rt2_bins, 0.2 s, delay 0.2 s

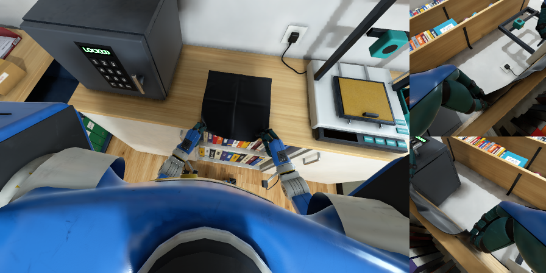R 379 -189 884, 73 35 -59, 53 25 81, 0, tips 15 44 122, 21 55 124, 4 56 123. L 375 63 880, 80 -29 -53, -50 18 -85, 0, tips 15 -39 125, 23 -50 125, 3 -48 126. Base. Camera 105 8 1492, 36 6 -93, 17 -99 0

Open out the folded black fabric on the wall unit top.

0 128 128 128 128 128 128 255 128 128 128 128 128 128 128 128 128 128 128 128 128 128 128 255 128 133 130 128 124 130 128 127 128 128 128 128
